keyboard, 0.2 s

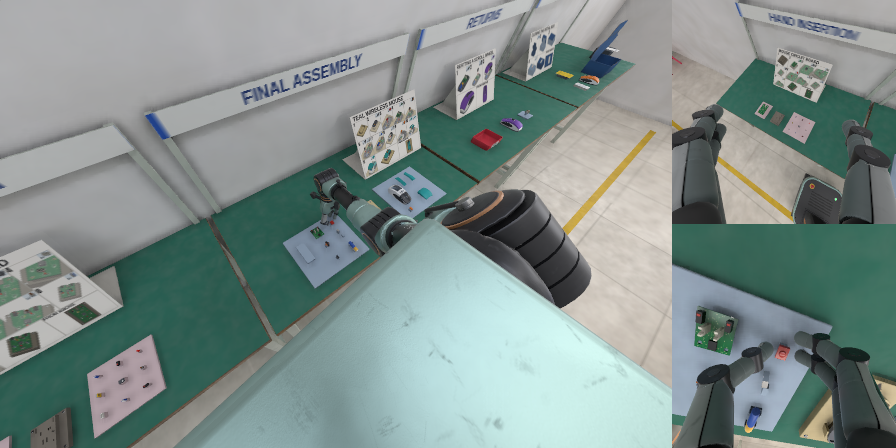R -25 785 556, 3 100 2, 48 -3 88, 23, tips 0 -20 145, 12 19 146, -12 19 147. L -450 114 -135, -70 68 22, 41 14 90, 126, tips 0 75 145, 12 -74 147, -12 -74 147. Base. Head -42 56. Camera 814, 0 83 56, 100 0 0

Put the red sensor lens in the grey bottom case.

R> d1 f6
